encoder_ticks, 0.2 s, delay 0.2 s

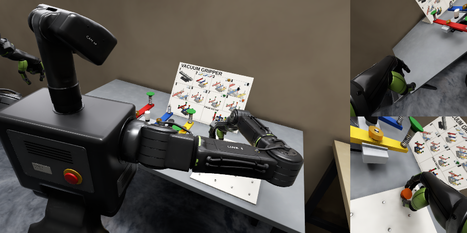R joints 58 79 -68 101 92 -45 -16, 469 -365 35, 1 0 -100, 83 55 1, 30, tips 15 23 124, 24 69 125, 6 68 125, -10 40 66, -21 39 60. L joints 45 120 -32 117 123 -59 -12, 331 420 266, 0 0 -100, -94 34 0, 20, tips 15 -22 124, 15 -71 125, 7 -44 74, -10 -40 66, -21 -39 60. Torso joints 409. Base. Camera -359 -344 660, 83 18 -53, 25 -97 6
2708,2942,1274,3202,3090,1531,1869,30,15,23,124,24,69,125,6,68,125,-10,40,66,-21,39,60,2557,3410,1689,3379,3453,1380,1911,20,15,-22,124,15,-71,125,7,-44,74,-10,-40,66,-21,-39,60,409,0,0,2048

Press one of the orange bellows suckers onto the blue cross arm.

2714,2943,1279,3204,3092,1521,1871,13,16,30,123,23,65,125,6,65,125,-10,40,65,-21,39,59,2557,3410,1689,3379,3453,1380,1911,20,14,-22,124,15,-72,125,7,-43,74,-10,-40,66,-21,-40,60,409,0,0,2048
